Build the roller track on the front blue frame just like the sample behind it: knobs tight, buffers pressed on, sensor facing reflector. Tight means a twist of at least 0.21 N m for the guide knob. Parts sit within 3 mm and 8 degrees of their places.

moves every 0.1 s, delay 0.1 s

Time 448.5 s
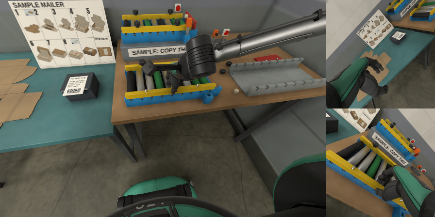C554 R510581331501600504481496598013t515533624i524561625m506561625r489543556l478542551e594502292 L353546257500600501498501400046t515484624i524422626m507423625r490460566l478461559e385553183 E490545

Rt500498500i500502500m500502500
Rt500494500i500505500m500505500r500500501l500500501
Rt500488499i500510499m500511500r500498504l501498503
Rt500488500i500510500m500511501r500499504l501498505
Rt500492500m500507500r500498506l500499503
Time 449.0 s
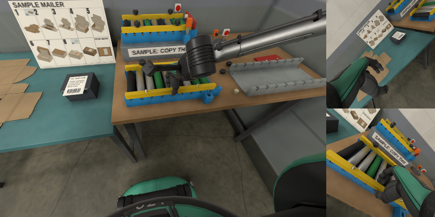C554 R510581331501600504481496598030t515524624i524569625m506570625r490542558l478541553e594502292 L353546257500600501498501400046t515484624i524422626m507423625r490460566l478461559e385553183 E490545

Rl501498503
Rr500500503l501498503
Rr500500502l501499503
Rr500500502
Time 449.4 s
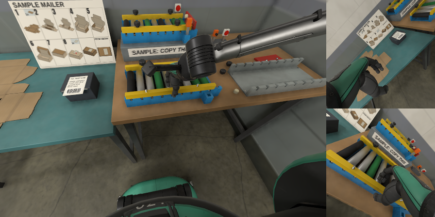C554 R510581331501600504481496598040t515519624i524574625m506574625r490541564l479538558e594502292 L353546257500600501498501400046t515484624i524422626m507423625r490460566l478461559e385553183 E490545

R500499500r500500502l500500501
R500494499l500500501
R500488499499500500500l500500501
R502482500
R504476501
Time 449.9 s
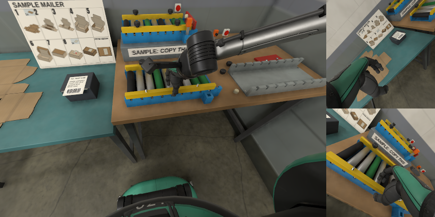C554 R510578331501600503481497598040t515519624i524574625m506574625r490541565l479539559e594501291 L353546257500600501498501400046t515484624i524422626m507423625r490460566l478461559e385553183 E490545

R511475502499497500500
R519477503498494500500
R522481504498493501500
R520484504498494501500
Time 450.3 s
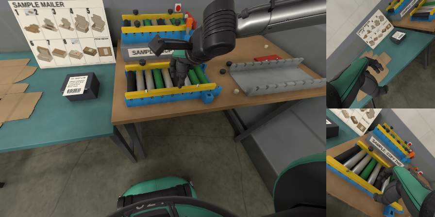C554 R515568332501600502477499597040t515519624i524574625m506574625r490541566l479539559e601500284 L353546257500600501498501400046t515484624i524422626m507423625r490460566l478461559e385553183 E490545

R516489503498496500500
R511493502499497500500
R506496501
hold
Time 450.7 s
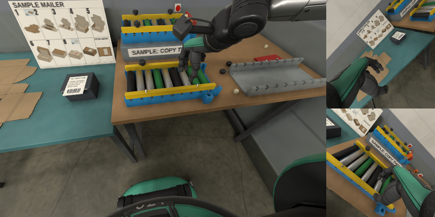C554 R522563333499600499470500595040t515519624i524574625m506574625r490541566l479539559e609504278 L353546257500600501498501400046t515484624i524422626m507423625r490460566l478461559e385553183 E490545

hold
hold
R500499501
R502499502
R507498505500501499500
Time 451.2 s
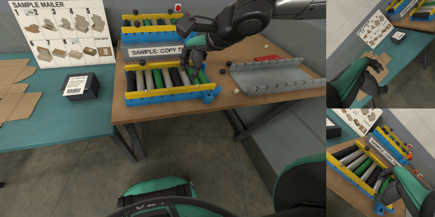C554 R523562334500600499470500595040t515519624i524574625m506574625r490541566l479539559e609504278 L353546257500600501498501400046t515484624i524422626m507423625r490460566l478461559e385553183 E490545

R514496509501502498500
R520494512501503498500e506501492
R525492515501504498500e507500489
R530491518501505498500e508500487
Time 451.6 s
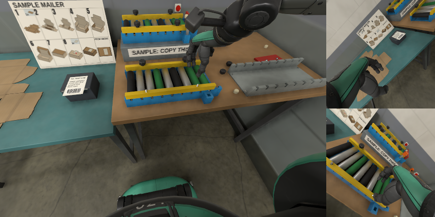C554 R530561338502600500473500596040t515519624i524574625m506574625r490541566l479539559e611505275 L353546257500600501498501400046t515484624i524422626m507423625r490460566l478461559e385553183 E490545

R536491519501505498500e510502485
R541490519501505498500e511503483
R546490518501506498500e511505483
R549491517500506499500e511508483
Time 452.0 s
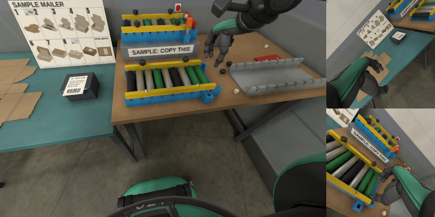C555 R546556346504600501481499598040t515519624i524574625m506574625r490541566l479539559e615506269 L353546257500600501498501400046t515484624i524422626m507423625r490460566l478461559e385553183 E490545

R552492516499505500500e511510482
R553495514499505501500e511514483
R552498511499504501500e511517484
R551501509498503502500e509518486
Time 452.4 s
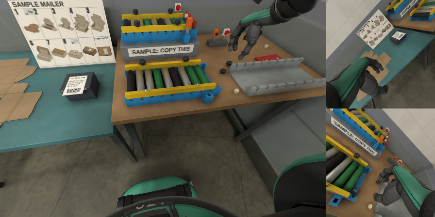C555 R569554353503600500488500599040t515519624i524574625m506574625r490541566l479539559e620511261 L353545257500600501498501400046t515484624i524422626m507423625r490460566l478461559e385553183 E490545

R547506507497501503500e508521489
R542511506497499504500e507523492
R536514506498497504500e505523495
R529519506498495505500e503524500 Le501499498
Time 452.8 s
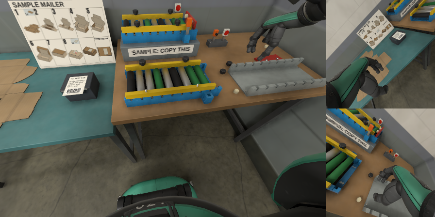C554 R588557356497600496488503599040t515519624i524574625m506574625r490541566l479539559e624521256 L352546257500600501498501400046t515484624i524422626m507423625r490460566l478461559e385553183 E490545

R521521507498493505500e500525505
R514522509498492504500e498524508 Le500500499
R506522511499490504500e496522512
R499519513500488504500e494519515 Le499502502
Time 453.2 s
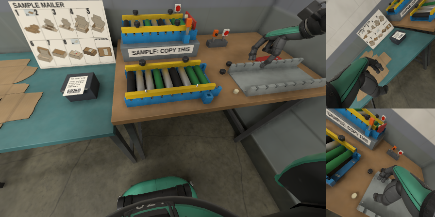C554 R596567359490599493477505597040t515519624i524574625m506574625r490541566l479539559e624532258 L352546257500600501498501400046t515484624i524422626m507423625r490460566l478461559e385552182 E490545

R494519513500487503500e493516517
R490517515501487502500e492514519
R487512516502487501500e490509520
R485509516502486500500e489505520
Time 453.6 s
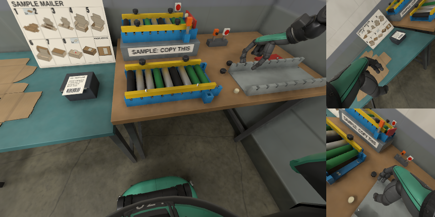C555 R593574365488599491458503591040t515519624i524574625m506574625r490541566l479539559e621538265 L353545257500600501498501400046t515484624i524422626m507423625r490460566l478461559e385553183 E490545

R484505515503486499500e489501520
R484504515504487498500e490501519
R485500515504488497500e490498517
R487498514504489497500e490496516
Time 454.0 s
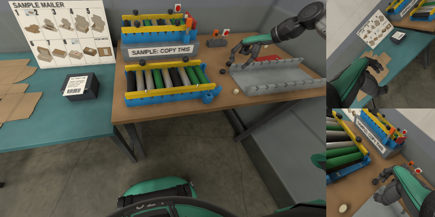C554 R586577372491599493440500580040t515519624i524574625m506574625r490541566l479539559e616540275 L353546257500600501498501400046t515484624i524422626m507423625r490460566l478461559e385553183 E490545

R488496512504490497500e491494514
R490496510503492497500e492494512
R492495509503493497500e493494511
R494495508503494497500e494495508
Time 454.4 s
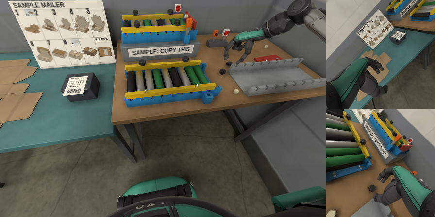C554 R582575378497600497429500571040t515519624i524574625m506574625r490541566l479539559e612538282 L353546257500600501498501400046t515484624i524422626m507423625r490460566l478461559e385553183 E490545

R496496506502495498500e496496506
R498497503501497499500e497497504
R499498502501499499500
hold
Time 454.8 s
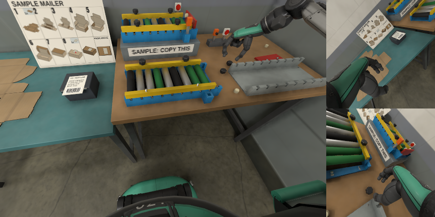C555 R580573380499600499425500566040t515519624i524574625m506574625r490541566l479539559e610536284 L353545257500600501498501400046t515484624i524422626m507423625r490460566l478461559e385553183 E490545

hold
hold
R500500500
Rt500499500i499503500m500499500
Rt500492502i498511502m500488494
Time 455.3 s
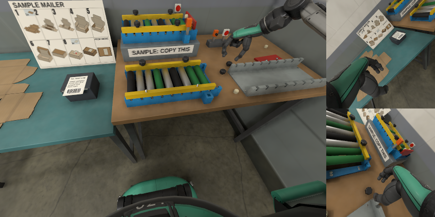C554 R580574380500600500425500566040t515519624i524574625m506574625r490541566l479539559e610536284 L353546257500600501498501400046t515484624i524422626m507423625r490460566l478461559e385553183 E490545

Rt500481501i496521501m499473476
Rt500476499i495526498m500472463
Rt500478497i494519497m499485463
Ri497511497m501495475
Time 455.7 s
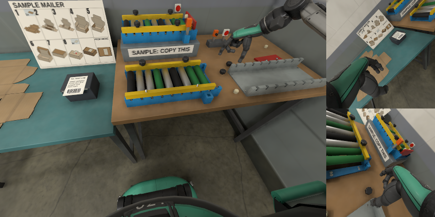C554 R580574380500600500425500566059t515498625i520599626m505545594r490541566l479539559e610536285 L353546257500600501498501400046t515484624i524422626m507423625r490460566l478461559e385553183 E490545

Ri497503499m501500488
Rm501499494
Rt500499500i498502499
hold
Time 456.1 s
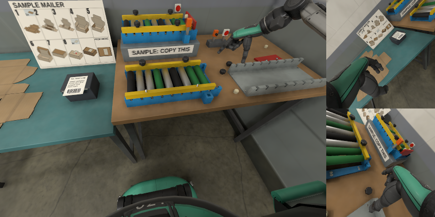C554 R580574380500600500425500566071t515488623i516605624m506544575r490541566l479539559e610536285 L353546257500600501498501400046t515484624i524422626m507423625r490460566l478461559e385553183 E490545

hold
R500500500i500499500
R500503500t500506501i500494501
R500507500t500511502i500490501
R500511499t500512501i500491500
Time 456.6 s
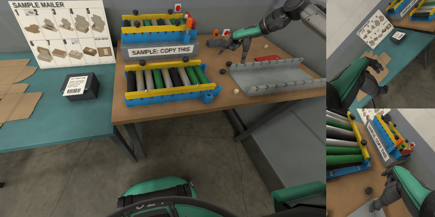C554 R580575380500600500425500566063t515491624i515597626m506543574r490541566l479539559e610537285 L353546257500600501498501400046t515484624i524422626m507423625r490460566l478461559e385553183 E490545

R500513499t500512500
R500515500t500510500i500493499
R500517500t500511500i500491500
R500517500t500511500i500490500
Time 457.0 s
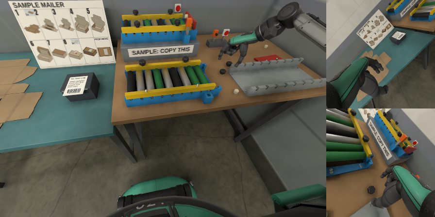C554 R580581380500600500425500566044t515506625i515587626m506543574r490541566l479539559e610538284 L353546257500600501498501400046t515484624i524422626m507423625r490460566l478461559e385553183 E490545

R501516500t500503500i500498500
R501516500t501513499i501488499m500500498r500500498l500501499
R500516500t500501500i500497500m500501500r500500501l500500501
R500514500500499500500t500502500m500500501
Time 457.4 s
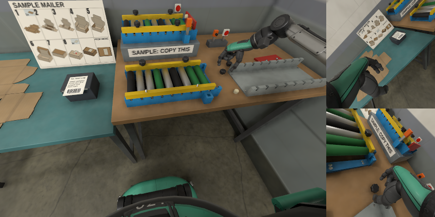C554 R580588380500600500425500566027t515518624i516576626m506543573r490541565l478539559e610541284 L353546257500600501498501400046t515484624i524422626m507423625r490460566l478461559e385553183 E490545

R500512500i499503500
R500509500
R499506500
hold
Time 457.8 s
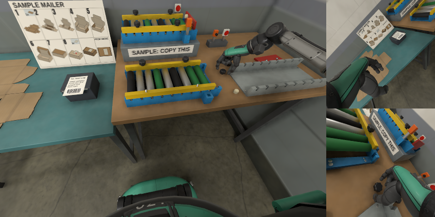C554 R580593380500600500424500565029t515517625i515577626m506543575r490541566l478539560e610542284 L353546257500600501498501400046t515484624i524422626m507423625r490460566l478461559e385553183 E490545

hold
hold
Rt500506500i500495500
hold
Rt500506500i500494500
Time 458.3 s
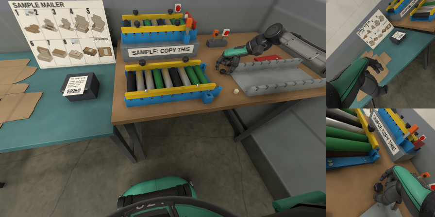C554 R580594380500600500424500565025t515519625i515575626m506543575r490541566l478539560e610543284 L353546257500600501498501400046t515484624i524422626m507423625r490460566l478461559e385553183 E490545

Rt500505500i500494500
Rt500505500i500494500
Rt500505500i500494500
Rt500505500i500494500
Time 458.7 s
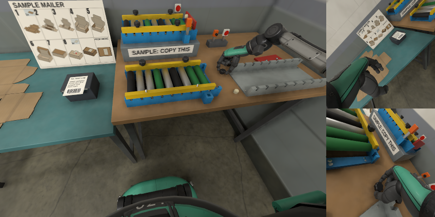C554 R580594380500600500424500565015t515526625i515568626m506543575r490541566l478539560e610543284 L353546257500600501498501400046t515484624i524422626m507423625r490460566l478461559e385553183 E490545

Rt500504499i501496499r500500499l501500499
Rt501510497i502490497m500500497r500500498l501501498
Rt501516495i502484495r500500497l501500497
Rt501518495i502483495m500500497r500500497l501500497
Ri502483495m500500497r500500497
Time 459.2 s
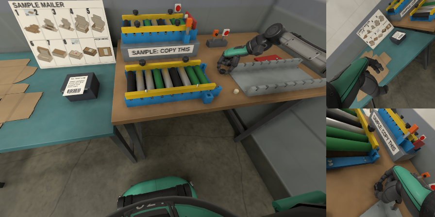C554 R580594380500600500424500565013t515527624i515566625m506543572r490541565l479539558e610543284 L353546257500600501498501400046t515484624i524422626m507423625r490460566l478461559e385553183 E490545

Rm500500497r500500497l500500497
Rm500500497r500500497
Rm500500497l500500498
R500495500m500500497r500501497l500501498
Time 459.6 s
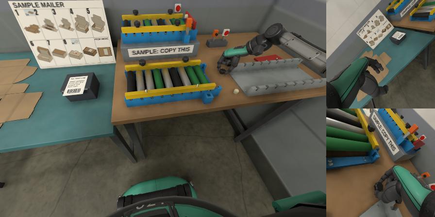C554 R580594380500600500424500565012t515527624i515566625m507543569r490540561l479539555e610543284 L353546257500600501498501400046t515484624i524422626m507423625r490460566l478461559e385553183 E490545

R501486500
R501476499i503483495m500500497r500501497l500501498
R499467499e502487500
R494465495
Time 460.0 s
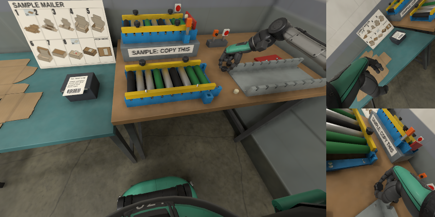C554 R580588380500600500424500565012t515527624i515566625m507544565r490541558l479540553e610541284 L353546257500600501498501400046t515484624i524422626m507423625r490460566l478461559e385553183 E490545

R487469488499501500500t502517495m500501498r500501499l500501499
R480476480
R474483474500502500500
R470487470
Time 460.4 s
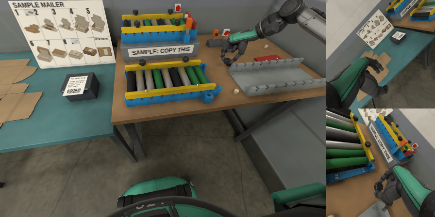C554 R575575375500600499425500566013t515528624i516566625m507544563r490542556l478541551e613536281 L353546257500600501498501400046t515484624i524422626m507423625r490460566l478461559e385553183 E490545

R468488467500501501500
R468488467499502501500
R468489468
R467490468499501500500
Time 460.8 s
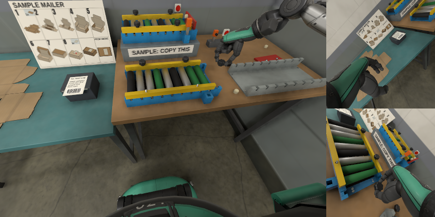C554 R561570361500600500427500568013t515528624i516566625m507545562r490542556l478541551e618534273 L353546257500600501498501400046t515484624i524422626m507423625r490460566l478461559e385553183 E490545

R467492467500501500500
R466496466500502500500
R466500466
R469503470499501501500
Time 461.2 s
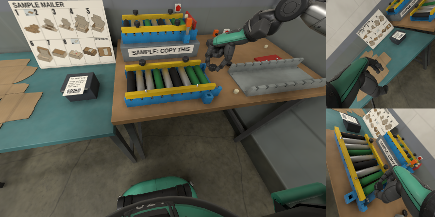C554 R547566347500600500429500570013t515528624i516566625m507545562r490542556l478541551e620533269 L353546257500600501498501400046t515484624i524422626m507423625r490460566l478461559e385553183 E490545

R474506476
R482510484
R492512493
R498509498
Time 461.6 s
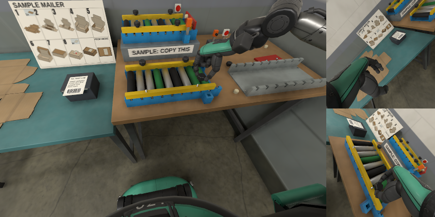C554 R536569336500600500430500571013t515528624i516566625m507545562r490542556l478541551e620534270 L353546257500600501498501400046t515484624i524422626m507423625r490460566l478461559e385553183 E490545

R500504500
hold
R500500500
hold
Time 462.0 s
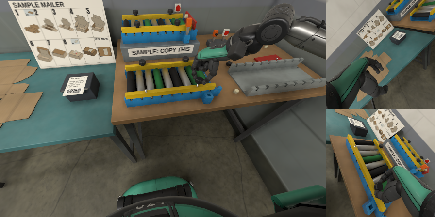C554 R535572336499600499429500571013t515528624i516566625m507545562r490542556l478541551e620534270 L353546257500600501498501400046t515484624i524422626m507423625r490460566l478461559e385553183 E490545

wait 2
R500502500
R499503500t503517495r500501499l500501500
R499503500
R499502500
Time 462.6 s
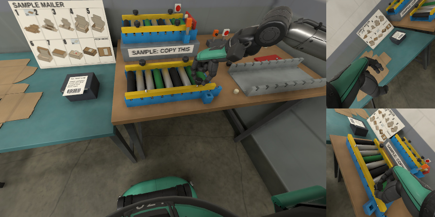C554 R535573336499600499429500571012t516528624i516566625m507545562r490543556l478542551e620534270 L353546257500600501498501400046t515484624i524422626m507423625r490460566l478461559e385553183 E490545

R500502500
hold
R500501500
R500502500
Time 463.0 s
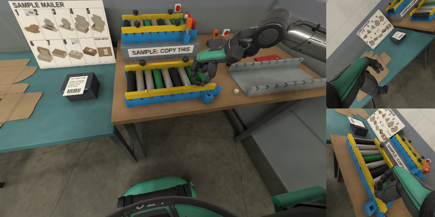C554 R535573336499600499429500571012t517528624i516566625m507545562r490543556l478542551e620535270 L353546257500600501498501400046t515484624i524422626m507423625r490460566l478461559e385553183 E490545

R500503500
R500500500
hold
hold
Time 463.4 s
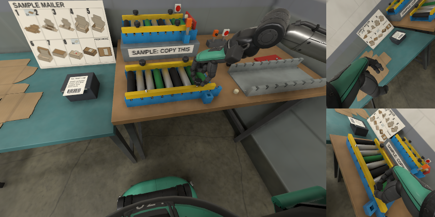C554 R534573336499600499429500571012t517528624i516566625m507545562r490543556l478542551e620535270 L353546257500600501498501400046t515484624i524422626m507423625r490460566l478461559e385553183 E490545

hold
hold
hold
R501499501
hold
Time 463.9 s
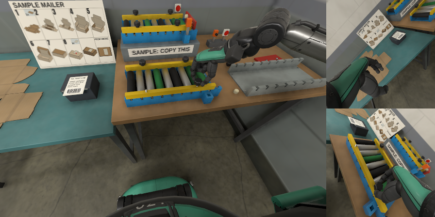C554 R534573336499600499429500571012t517528624i516566625m507545562r490543556l478542551e620535270 L353546257500600501498501400046t515484624i524422626m507423625r490460566l478461559e385553183 E490545

R501499501t500517495
R501498500
R501498500
hold
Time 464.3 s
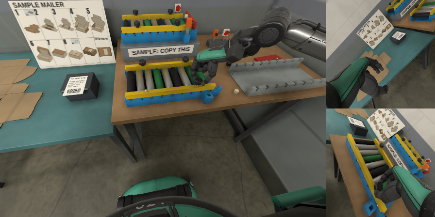C554 R535573336499600499429500571012t516528624i516566625m507545562r490543556l478542551e620535270 L353546257500600501498501400046t515484624i524422626m507423625r490460566l478461559e385553183 E490545

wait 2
R501500500
hold
R501501500
hold
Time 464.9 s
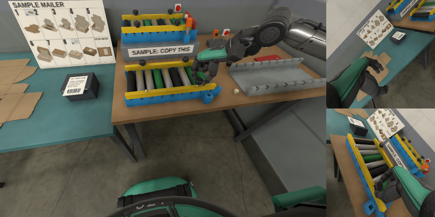C554 R535573336499600499429500571012t516528624i516566625m507545562r490543556l478542551e620534269 L353546257500600501498501400046t515484624i524422626m507423625r490460566l478461559e385553183 E490545

R500501500
R500501500
R500501500
R500502500
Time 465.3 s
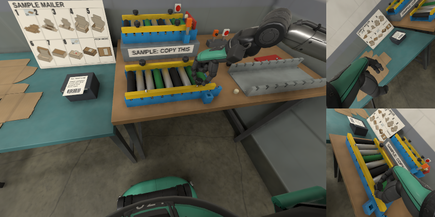C554 R535573336499600499429500571012t516528624i516566625m507545562r490543556l478542551e620535269 L353546257500600501498501400046t515484624i524422626m507423625r490460566l478461559e385553183 E490545

hold
R500502500
hold
R500501499
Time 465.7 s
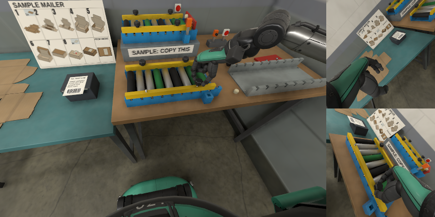C554 R535574336499600499429500571012t516528624i516566625m507545562r490543556l478542551e620535269 L353546257500600501498501400046t515484624i524422626m507423625r490460566l478461559e385553183 E490545

R500501500
R501502500
hold
R501501500
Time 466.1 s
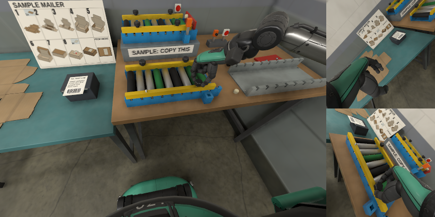C554 R535575336499600499429500571012t516528624i516566625m507545562r490543556l478542551e620535269 L353546257500600501498501400046t515484624i524422626m507423625r490460566l478461559e385553183 E490545

R501502500
hold
R500500500
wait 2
R501500500
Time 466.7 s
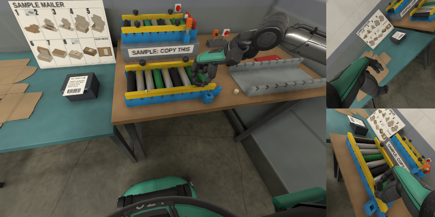C554 R535575336499600500429500571012t516528624i516566625m507545562r490543556l478542551e620535269 L353546257500600501498501400046t515484624i524422626m507423625r490460566l478461559e385553183 E490545

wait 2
Rt501508498i501492498m500500501
Rt500499500i500501500m500500502r500499501l500500501
Rt499495500i500505500m500500503r500499502l500499502
Rt495496500i504503500r500499503
Rt489500500i510500500m500500502l501499502
Rt485505500i515495500m500500502r500500502
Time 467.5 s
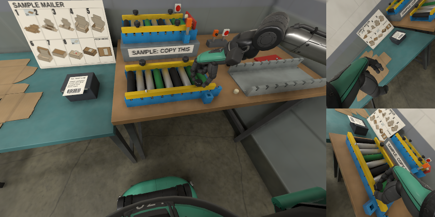C554 R535575336499600499429500571018t515524624i516570625m507545565r490542558l478541552e620535269 L353546257500600501498501400046t515484624i524422626m507423625r490460566l478461559e385553183 E490545

Rt486508500i513493500l501500502
Rt493508500i506492500m500500502r500500501
Rt502509500i499491499r500500501l500500501
Rt508511499i494489498
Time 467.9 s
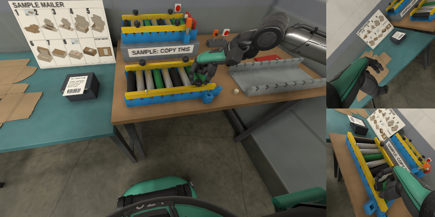C554 R535575336499600499429500571008t498530625i532564626m507544567r490542560l479541554e620535269 L353546257500600501498501400046t515484624i524422626m507423625r490460566l478461559e385553183 E490545

Rt510507500r500500501
Rl500500501
Rt509505499i494493497
Rt510505499i493493497m500500501
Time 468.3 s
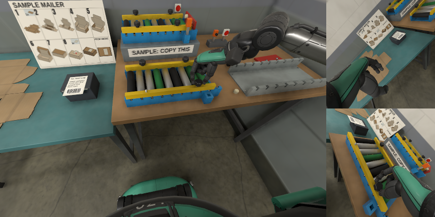C554 R535575336499600499429500571004t502534625i530561626m507544568r490542561l478541555e620535269 L353546257500600501498501400046t515484624i524422626m507423625r490460566l478461559e385553183 E490545

Rt511505498i492493497
Rt512506498i492493497
Rt512507498i492492497
Rt512509498i493491497
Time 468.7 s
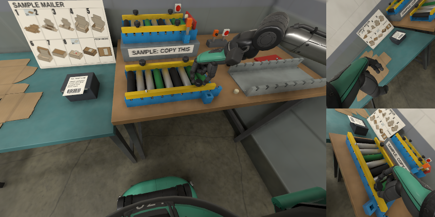C554 R535575336499600499429500571010t506530624i523565626m507544569r490542561l478541556e620535269 L353546257500600501498501400046t515484624i524422626m507423625r490460566l478461559e385553183 E490545

Rt511510497r500500501
Rt506500499i497499499
Rt504498499i499502499
Rt502496500i499504500
